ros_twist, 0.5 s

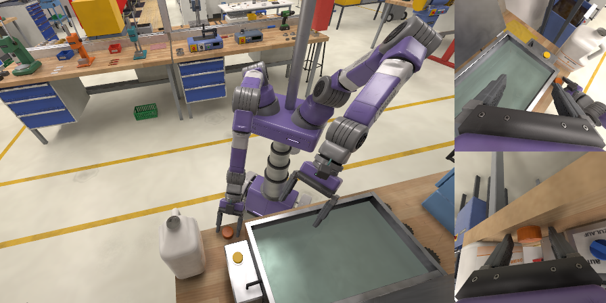R 619 14 20, 71 22 -67, -30 95 0, 72. L 575 232 321, 60 -16 -78, -26 -97 0, 94. Camera 903 242 826, -58 -41 -70, -53 85 -6

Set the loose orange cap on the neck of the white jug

right_twist: {linear: {x: 0.000, y: 0.000, z: 0.000}, angular: {x: 0.00, y: 0.00, z: 0.00}}
right_gripper: {position: 0.018}
left_twist: {linear: {x: 0.000, y: 0.000, z: 0.000}, angular: {x: 0.00, y: 0.00, z: 0.00}}
left_gripper: {position: 0.094}
